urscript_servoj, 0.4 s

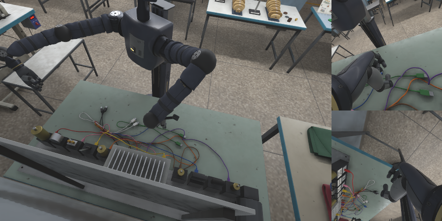R joints 86 29 -80 28 -67 99 -103, 657 -242 154, -24 91 -34, 9 -33 -94, 10, tips 18 29 107, 18 65 108, 6 43 74, -10 41 66, -22 40 59. L joints -37 128 3 105 -40 81 52, 317 412 99, -16 21 -96, 77 64 1, 13, tips 17 -27 106, 17 -67 107, 6 -43 74, -10 -40 66, -22 -39 60. Torso joints 654. Base. Camera 684 677 862, -46 -34 -82, -65 76 5
servoj([1.5010, 0.4988, -1.3937, 0.4940, -1.1627, 1.7242, -1.7892]) # right
rq_move(227) # right
set_thumb([0.018, 0.029, 0.107]) # right
set_index([0.018, 0.065, 0.108]) # right
set_middle([0.006, 0.043, 0.074]) # right
set_ring([-0.010, 0.041, 0.066]) # right
set_little([-0.022, 0.040, 0.059]) # right
servoj([-0.6457, 2.2422, 0.0488, 1.8276, -0.6903, 1.4121, 0.9074]) # left
rq_move(221) # left
set_thumb([0.017, -0.027, 0.106]) # left
set_index([0.017, -0.067, 0.107]) # left
set_middle([0.006, -0.043, 0.074]) # left
set_ring([-0.010, -0.040, 0.066]) # left
set_little([-0.022, -0.039, 0.060]) # left
set_torso([0.654])
set_base([0.000, 0.000, 0.0000])

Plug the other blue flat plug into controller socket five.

servoj([1.5009, 0.4981, -1.3937, 0.4920, -1.1626, 1.7248, -1.7905]) # right
set_thumb([0.017, 0.028, 0.106]) # right
set_index([0.018, 0.066, 0.108]) # right
set_middle([0.006, 0.044, 0.074]) # right
servoj([-0.6804, 2.2178, 0.0562, 1.8324, -0.5714, 1.2882, 1.0840]) # left
set_index([0.017, -0.066, 0.107]) # left
set_little([-0.021, -0.039, 0.060]) # left
set_base([0.000, 0.000, 0.0002])
